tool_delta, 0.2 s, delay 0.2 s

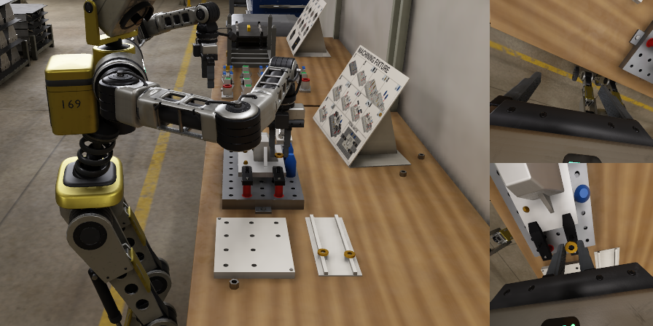R 95 559 1320, 0 100 0, 100 0 2, 23. L -111 508 1790, 0 100 0, 21 0 -98, 110. Base. Camera 690, 1 41 91, 100 -2 0

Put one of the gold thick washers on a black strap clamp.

R499501502500500500477 L500500500 B500500500
